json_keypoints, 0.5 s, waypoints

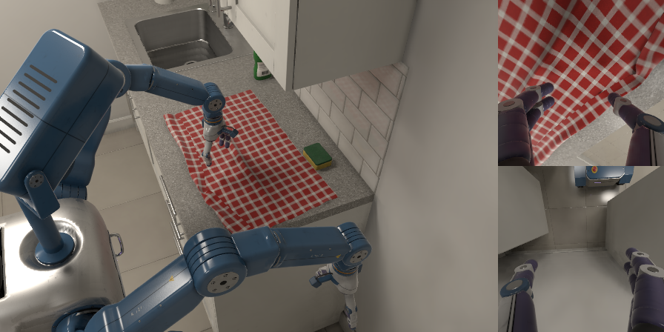R 659 -224 1015, 0 0 -100, 0 100 0, 126, tips 0 -75 146, 12 74 147, -12 74 147. L 561 405 993, 1 3 -100, -77 -63 -3, 80, tips 0 49 146, 12 -48 147, -12 -48 147. Camera 253 -686 2095, 25 65 -72, 93 -38 -2
{"right": {"points": [659.5, -224.4, 1134.6, 659.1, -297.5, 1014.7, 659.2, -151.4, 1014.6], "thumb": [0.0, -74.9, 145.6], "index": [11.5, 73.6, 146.7], "middle": [-11.5, 73.6, 146.7]}, "left": {"points": [559.8, 401.3, 1112.7, 522.5, 373.1, 991.3, 600.0, 436.5, 994.1], "thumb": [0.0, 49.2, 145.7], "index": [11.5, -48.0, 146.8], "middle": [-11.5, -48.2, 146.9]}}

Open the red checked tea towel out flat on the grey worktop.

{"right": {"points": [659.6, -224.7, 1134.5, 659.4, -297.7, 1014.5, 659.5, -151.6, 1014.5]}, "left": {"points": [530.1, 327.9, 1107.8, 473.7, 314.9, 991.3, 570.5, 341.1, 984.9], "thumb": [0.0, 49.3, 145.6], "index": [11.5, -48.3, 146.8], "middle": [-11.5, -48.5, 146.9]}}
